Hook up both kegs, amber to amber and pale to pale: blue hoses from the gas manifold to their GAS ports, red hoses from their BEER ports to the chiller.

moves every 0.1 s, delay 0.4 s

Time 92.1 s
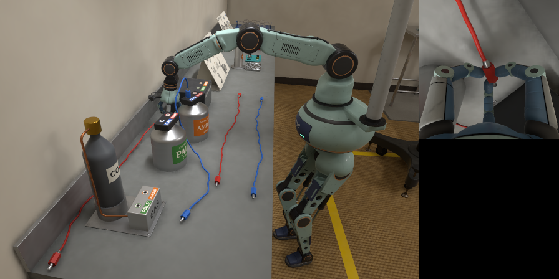C532 R451661560490599504503497600018t500483631i517509632m487506631e537568549

R540469518501511502500
R545475517501511502500
R548482515501511502500
R550485515501510501500
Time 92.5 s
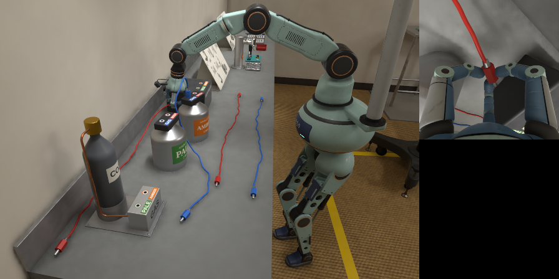C532 R459648567487599506515496599018t500483631i517509632m487507631e544549551

R550485516502509501500
R549483518504507500500
R547482520505504499500
R544480522507502498500
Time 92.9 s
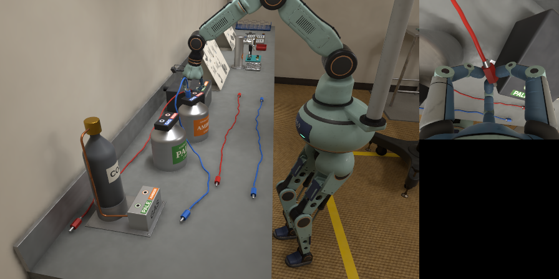C532 R478637574484598510531495595018t500483631i517509632m487507631e558528553

R543478523509500498500
R542477524509499497500
R542477525509499496500
R541476525510499496500
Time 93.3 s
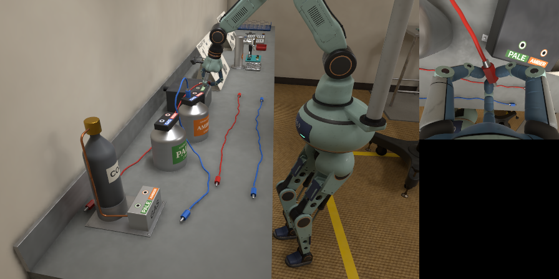C532 R500630582483597517541492591018t500483631i517509632m487507631e574514553

R541475526510499496500
R540476526509499496500
R540475528509498495500
R539475528508498494500
